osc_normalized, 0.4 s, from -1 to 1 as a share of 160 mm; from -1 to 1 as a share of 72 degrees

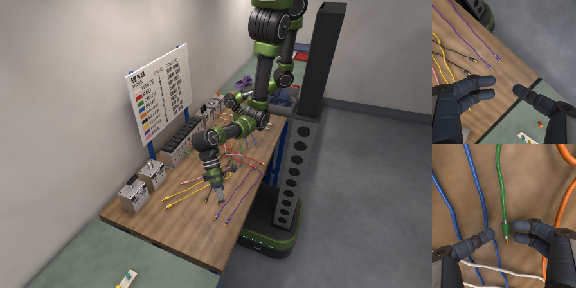R 297 -107 16, 3 2 -100, 88 47 4, 26, tips 0 -22 130, 12 21 131, -12 21 131. L 110 619 231, -14 -11 -98, -57 82 -1, 26, tips 0 22 129, 12 -21 130, -12 -21 130. Base. Camera -145 1180 969, 34 -71 -62, -91 -41 -3

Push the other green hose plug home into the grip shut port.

[0.012, -0.004, -0.067, 0.000, 0.000, 0.000, 0.58, 0.000, 0.000, 0.000, 0.000, 0.000, 0.000, 0.000, 0.000, 0.000, 0.003, 0.002, -0.001, 0.000, 0.000, 0.000, 0.59, 0.000, 0.000, 0.000, 0.000, 0.000, 0.000, 0.000, 0.000, 0.000, 0.000, 0.000, 0.000]
